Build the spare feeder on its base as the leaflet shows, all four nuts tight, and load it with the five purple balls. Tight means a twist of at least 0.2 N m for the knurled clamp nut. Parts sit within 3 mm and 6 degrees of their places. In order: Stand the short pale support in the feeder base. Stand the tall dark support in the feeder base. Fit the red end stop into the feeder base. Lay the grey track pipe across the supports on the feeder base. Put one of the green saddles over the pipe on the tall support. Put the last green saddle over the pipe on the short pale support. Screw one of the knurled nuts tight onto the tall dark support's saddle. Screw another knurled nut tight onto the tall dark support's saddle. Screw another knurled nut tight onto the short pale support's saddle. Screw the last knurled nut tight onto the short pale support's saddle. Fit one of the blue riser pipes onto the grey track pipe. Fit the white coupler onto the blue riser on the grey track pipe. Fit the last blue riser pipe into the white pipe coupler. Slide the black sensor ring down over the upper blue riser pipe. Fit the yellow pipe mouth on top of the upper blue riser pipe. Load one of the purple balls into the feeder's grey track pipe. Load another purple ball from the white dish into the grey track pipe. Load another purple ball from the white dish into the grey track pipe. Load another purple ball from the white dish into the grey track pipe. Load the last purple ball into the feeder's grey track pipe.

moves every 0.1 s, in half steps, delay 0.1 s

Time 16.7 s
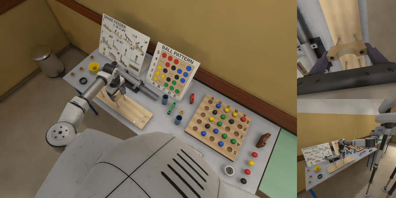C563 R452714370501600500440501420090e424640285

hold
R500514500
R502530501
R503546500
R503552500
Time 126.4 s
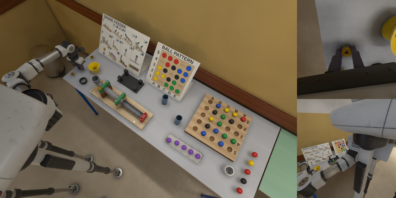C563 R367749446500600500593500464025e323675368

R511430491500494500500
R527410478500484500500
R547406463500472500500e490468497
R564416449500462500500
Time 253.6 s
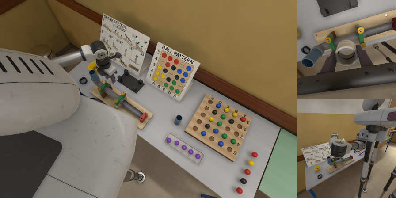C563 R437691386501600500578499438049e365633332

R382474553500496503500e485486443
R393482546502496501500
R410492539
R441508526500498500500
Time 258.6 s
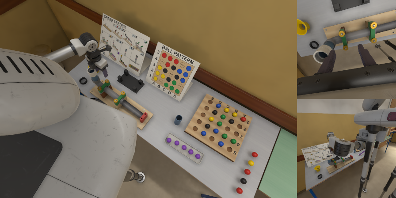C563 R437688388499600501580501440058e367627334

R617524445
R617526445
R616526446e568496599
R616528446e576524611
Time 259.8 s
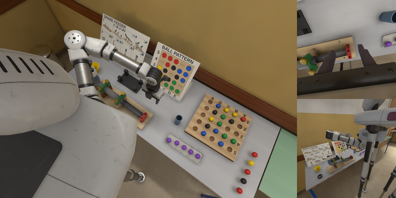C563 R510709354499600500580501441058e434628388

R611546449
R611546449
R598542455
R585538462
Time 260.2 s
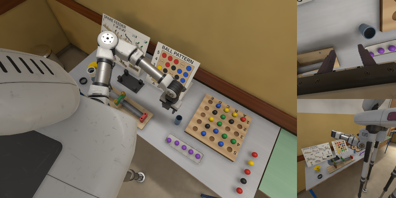C563 R531717344499600500581501441058e457633389

R562528473
R538518483
R519508493
hold
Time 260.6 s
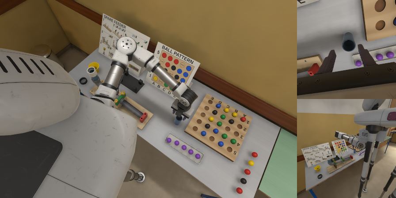C563 R545723338499600500581501441058e475639387

hold
hold
R498518499
R498538496
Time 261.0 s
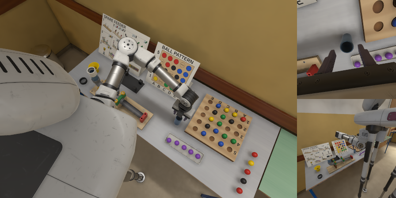C563 R545725338500600500580500441058e475639387

R498552496
R498556499
R498550499
R498538499
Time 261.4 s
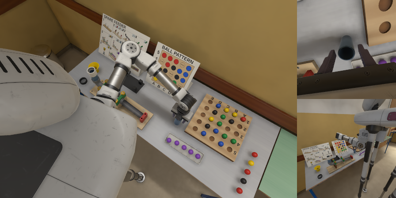C563 R545736337500600500581500441058e477645387

R500520500
hold
hold
R500500500498500499460
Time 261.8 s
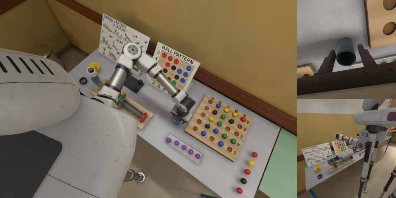C563 R545738337500600500581500441058e478647387

R500500500498500499460
R500500500500500500460
hold
hold
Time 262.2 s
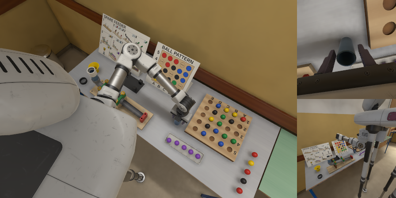C563 R545738337500600500581500441044e477647387

R500500500500500500460
R500500500500500500490
R500500500500500500490
R500500500500500500490
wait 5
R499482502
R492462504
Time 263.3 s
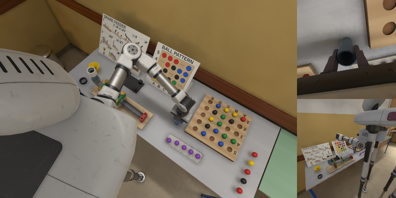C563 R545738337500600500581500441039e477646387

R466444516
R436438530e416462518
R410440542
R398446547
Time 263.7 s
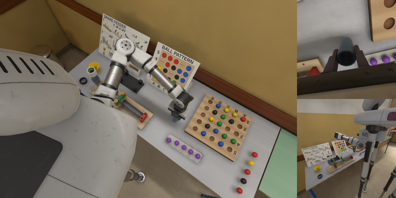C563 R536726341500600500581500441039e461638390

R392450550
R391452549
R389452551
R389450551
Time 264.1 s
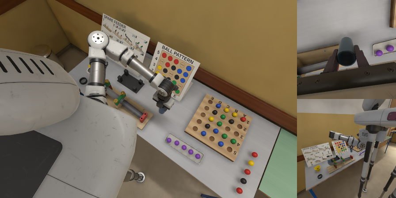C563 R516717350500600500580500441039e439631389

R389450551
R391452549e352482430
R392452550
R391452552
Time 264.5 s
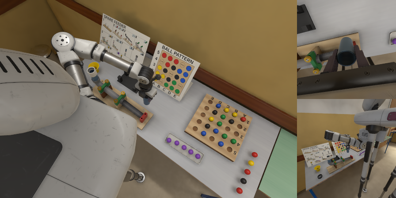C563 R490706362500600500580500441039e399624373

R391450552
R389452551
R391452552e410512398
R391452552e427518404
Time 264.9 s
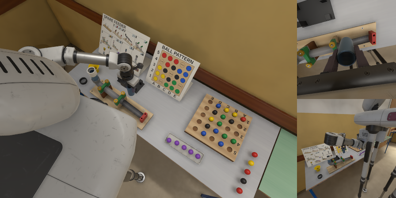C563 R467695372500600500580500440039e377625350

R391452552
R391452552
R391450552
R391450552
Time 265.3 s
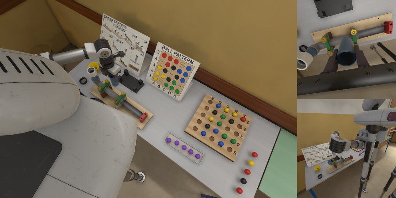C563 R444685383501600500580499440039e366628332

R391452552
R392454550
R403464547
R418478538
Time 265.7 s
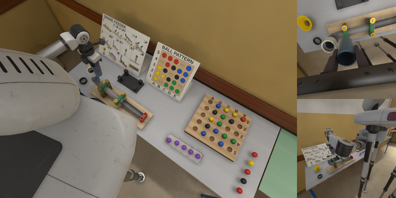C563 R421675393501600500580499440039e363629323

R446498527
R471512515
R489514507499500502500
hold
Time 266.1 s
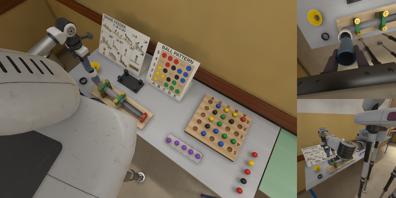C563 R411674397500600500580500440039e362630322

hold
hold
R503502503
R505504504
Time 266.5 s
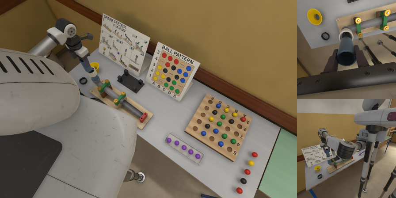C563 R411675397500600500580500440039e362630322

R506506505
R508508506
R508508506502500501500
R506510505
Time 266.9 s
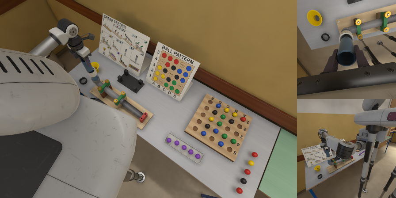C563 R412677399500600500580500440039e363631324

R505510504
R502510504
R500510503
R500512500
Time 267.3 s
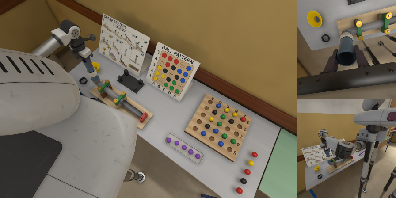C563 R413679400499600500580501440039e363632325

R501512498
R500510500
R500510500
R498512499
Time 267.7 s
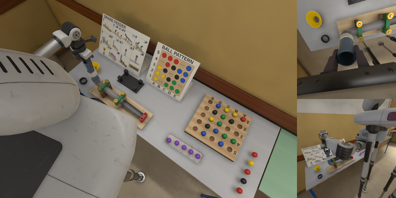C563 R413681399499600500580501440039e362633325

R498512499
R500512500
R500512500
R500510500
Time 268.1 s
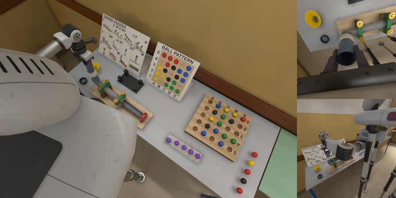C563 R413684399499600500580501440039e362634325

R500500500
hold
hold
hold
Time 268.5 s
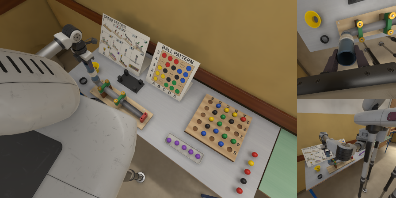C563 R413684399499600500580501440039e362634325

hold
hold
R500500500500500500519
hold
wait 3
